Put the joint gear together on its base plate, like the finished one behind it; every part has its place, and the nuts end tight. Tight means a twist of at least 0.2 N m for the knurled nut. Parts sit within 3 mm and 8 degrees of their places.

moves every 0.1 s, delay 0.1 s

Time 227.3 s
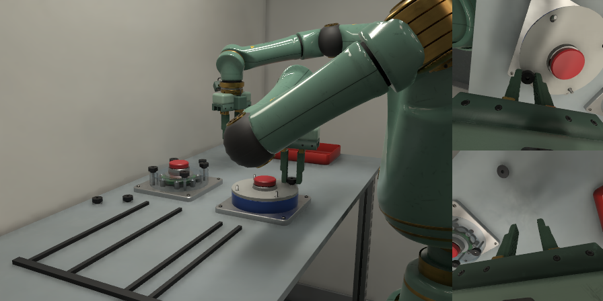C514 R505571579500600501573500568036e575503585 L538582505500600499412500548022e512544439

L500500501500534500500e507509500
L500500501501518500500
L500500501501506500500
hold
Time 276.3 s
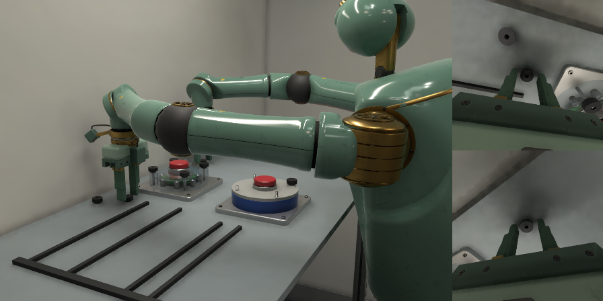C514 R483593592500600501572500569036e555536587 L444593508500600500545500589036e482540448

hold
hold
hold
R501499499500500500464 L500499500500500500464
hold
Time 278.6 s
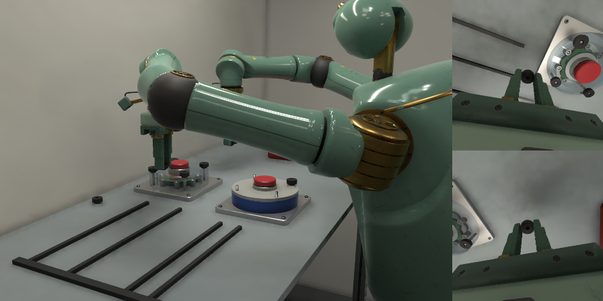C514 R507574572499600501555499583022e574525601 L470572503499600501532500595023e482523431

R523496481499493500500 L543501491500493499500
R519496484499495499500 L543499491500494499500
R514497488500496499500 L542499490500494499500
R511498492500497500500 L542500489500493499500
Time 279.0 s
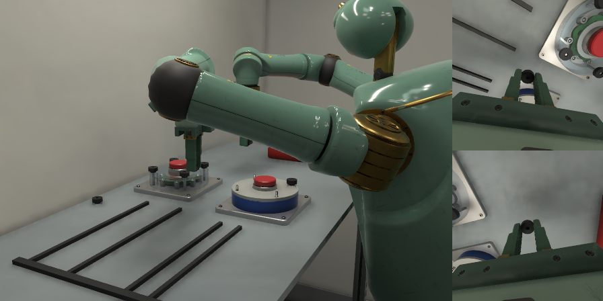C514 R516573565500600501547499588022e578524602 L487572499499600500523500597023e484518427

R506499495 L540500490500493499500
L536501491500494499500
L529505493500496499500
L521508495500497499500
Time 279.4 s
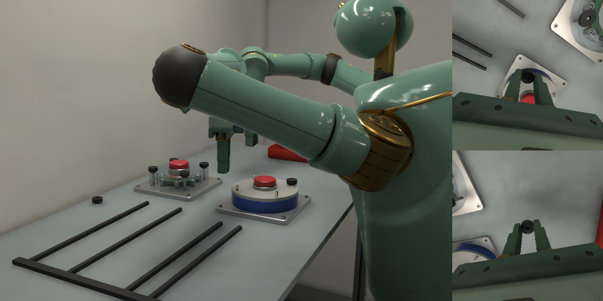C514 R518573564499600501546500589022e578524603 L503573495499600500514500599023e485514425

L512510497
L505511499
L501507500
L501502500
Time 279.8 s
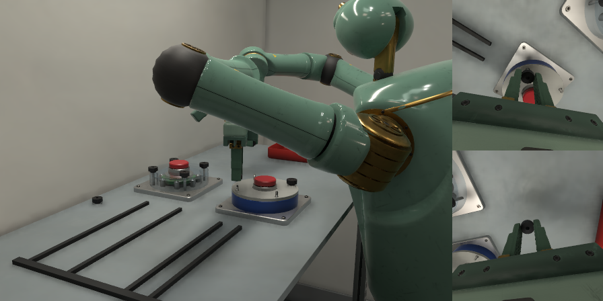C514 R518573564499600501546500589022e578524603 L507577495500600500512500599023e485515426

hold
hold
hold
L501501499
L501502499499500500500
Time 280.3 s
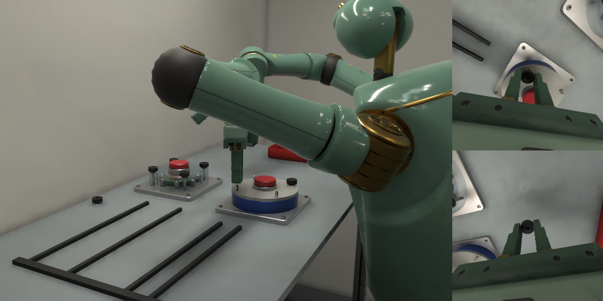C514 R518573564499600501546500589022e578524603 L507577495500600500512500599023e485516426

L501502499
L501503500
L501504499
L500504499
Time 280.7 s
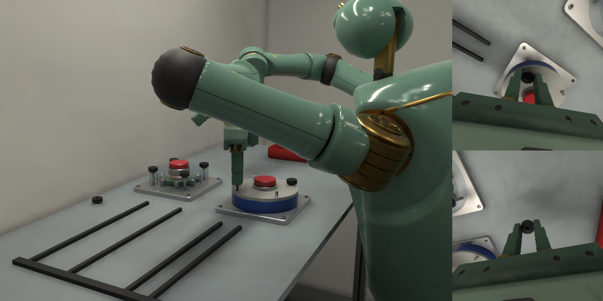C514 R518573564499600501546500589022e578524603 L507579495500600499512501599023e485516427

L500503499
L501502500
L501502500
L501502500
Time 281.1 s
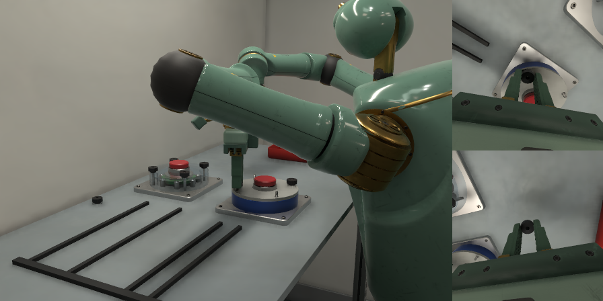C514 R518573564499600501546500589022e578524603 L507580494500600499512501599023e484517427

hold
hold
L501501499500513500500
L501501500500527500500
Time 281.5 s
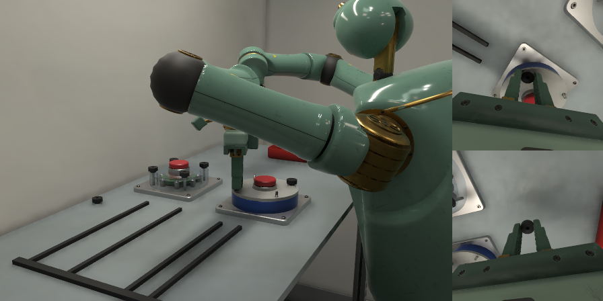C514 R518573564499600501546500589022e578524603 L507581494500600499514501599023e484518427

L501501499500540500500e494520501
L501501499500549499500
L501501499500554499500
L501501500500554499500
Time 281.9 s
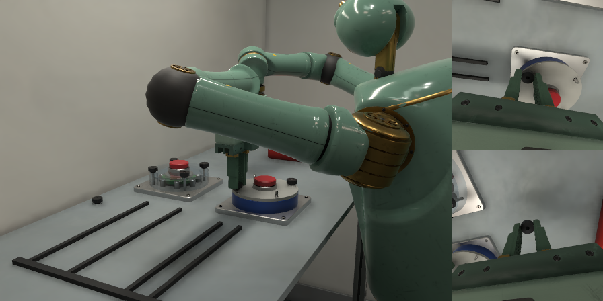C514 R518573564499600501546500589022e579523603 L507581494500600500569501572023e482526427

L501500500500555500500e495524503
L501500500500555500500
L501500500500554499500
L501500500500554499500
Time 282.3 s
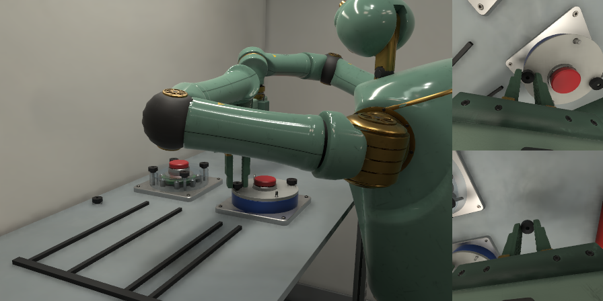C514 R518573564499600501546500589022e579524603 L507581494500600500600500500023e480535428

L501500500500553500500e498523505
L501499500500554500500
L501500500500555499500
L501500500501554499500
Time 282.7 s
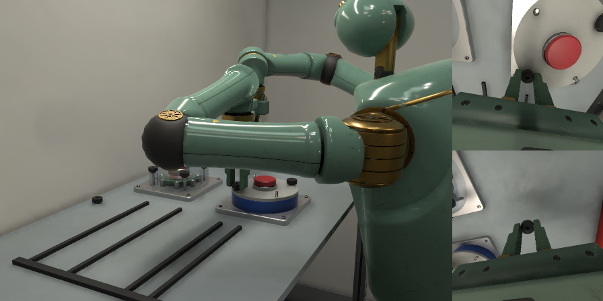C514 R518573564499600501546500589022e579524603 L506581494500600499571499429023e479543430

L501500500501554499500e500510502
L501500500500554500500e500503501
L501501500500554500500e500501501
L501501500500553500500e500500500
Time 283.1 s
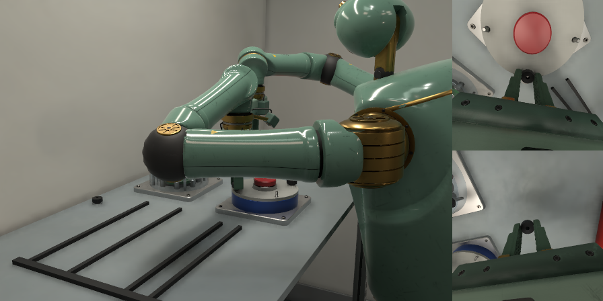C514 R518573564499600501546500589022e578524603 L506581494500600499498499400023e479546431

L501501500500553499500e500499500
R501499500 L501501500500554499500e500502500
L501500500500554500500e500503501
L501500500500553500500e500501501
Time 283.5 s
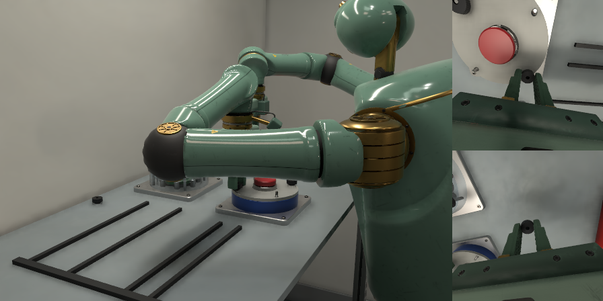C514 R518573564499600501546500589022e579524603 L506581495500600499427499431023e479546431

L501500500500553500500e500499500
L501500500500553500500e500501500
L501500500500554499500e500502500
L501500500500553499500e500501500
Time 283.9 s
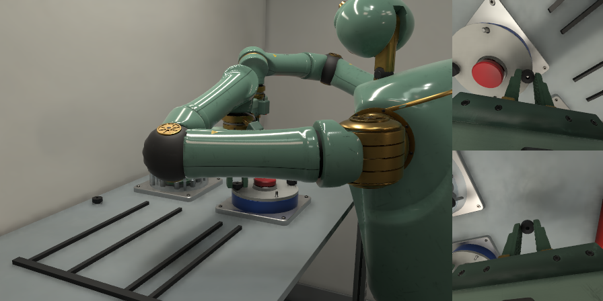C514 R518573564499600501546500589022e579524603 L507581495500600499400500503023e479546431

L501500499500544500500e500499499
L501500499500533500500e500499499
L501500500500519500500
hold
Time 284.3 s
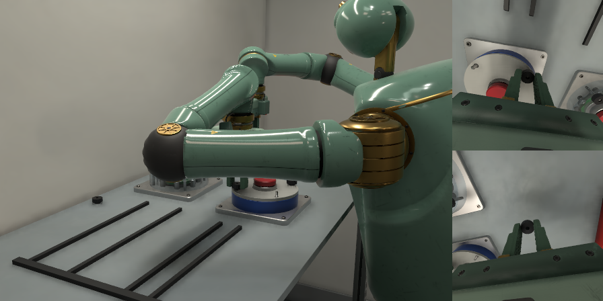C514 R518573564499600501546500589022e579524603 L507581495499600499419500558023e479546431

hold
hold
L500500500500500500514
L500500500500500500508
